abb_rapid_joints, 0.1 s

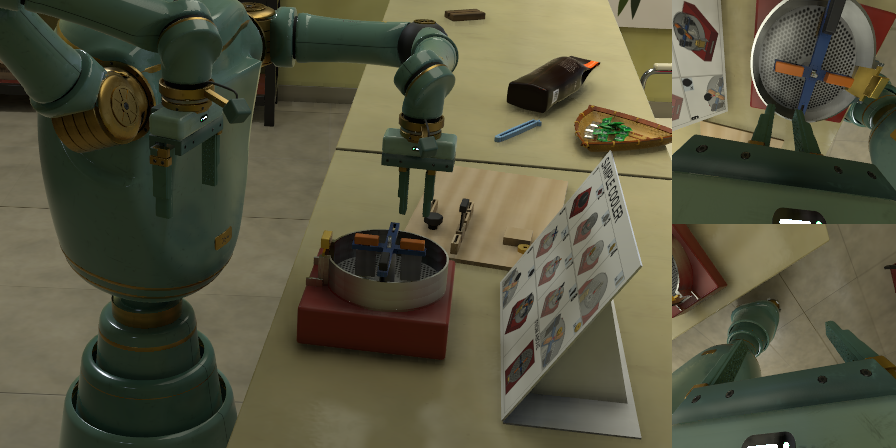R joints 30 141 -5 136 164 -85 50, 280 -338 310, 0 0 -100, 0 -100 0, 110. L joints 100 18 -85 95 130 -117 39, 476 37 183, 1 0 -100, -98 -22 -1, 26. Torso joints 295. Base. Camera 958 -1521 897, -33 84 -42, 92 39 5
T_ROB_R: MoveAbsJ [29.7,141.1,-5.5,136.3,163.8,-84.5,49.5], vmax, fine, tool0;
T_ROB_R: g_MoveTo 110.0;
T_ROB_L: MoveAbsJ [100.3,18.1,-84.9,95.1,130.5,-117.0,38.9], vmax, fine, tool0;
T_ROB_L: g_MoveTo 25.8;
Set_torso [295.2];
Set_base [0.0,0.0,0.0];

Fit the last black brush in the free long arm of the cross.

T_ROB_R: MoveAbsJ [29.7,141.1,-5.4,136.3,163.8,-84.5,49.5], vmax, fine, tool0;
T_ROB_L: MoveAbsJ [99.2,26.6,-84.5,100.1,130.8,-117.5,34.7], vmax, fine, tool0;
T_ROB_L: g_MoveTo 29.8;
Set_base [0.0,-0.1,0.0];
